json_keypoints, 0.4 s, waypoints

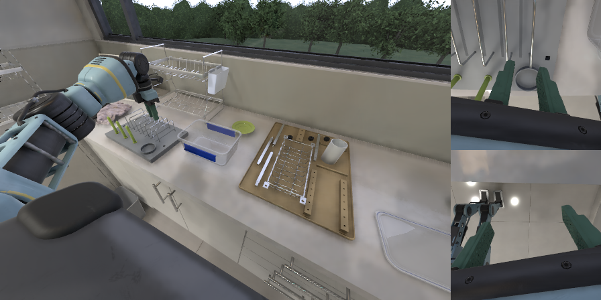R 354 -381 1107, 0 0 -100, 20 -98 0, 90. L 562 590 1006, 0 0 -100, -28 -96 0, 30. Base. Head 26 43. Camera 172 37 1353, 65 33 -68, 45 -89 0
{"right": {"points": [354.3, -381.5, 1227.5, 342.9, -327.6, 1107.6, 365.0, -434.9, 1107.4]}, "left": {"points": [562.3, 590.6, 1126.0, 555.2, 566.3, 1006.1, 569.0, 614.1, 1005.9]}, "base": [0.0, 0.0, 0.000], "head": [0.462, 0.752]}

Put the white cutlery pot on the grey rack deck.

{"right": {"points": [353.9, -381.8, 1227.4, 342.6, -327.8, 1107.6, 364.7, -435.1, 1107.2]}, "left": {"points": [561.8, 590.3, 1126.2, 554.7, 566.4, 1006.3, 568.5, 614.1, 1006.2]}, "base": [-0.5, -56.0, -0.211]}
